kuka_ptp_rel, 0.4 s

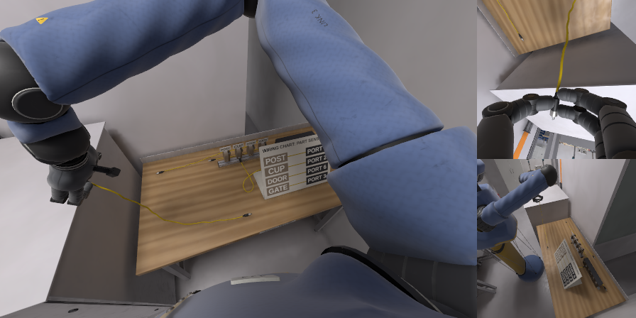R joints 111 -1 -91 124 -68 -18 54, 505 330 444, 36 46 -81, -92 34 -21, 4, tips 0 -15 158, 15 11 160, -15 12 161. Torso joints 878. Base. Head -15 48. Camera 133 -22 842, 64 -17 -75, -26 -97 0

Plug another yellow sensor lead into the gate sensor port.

PTP_REL {A1 -1.09, A2 5.05, A3 -4.03, A4 4.40, A5 -1.28, A6 -3.36, A7 -1.21}
GRIP(0.0)
SET_index({index_x 0.0, index_y -1.0, index_z -0.4})
SET_middle({middle_x 0.0, middle_y -1.0, middle_z -1.1})
SET_torso({t1 7.4})
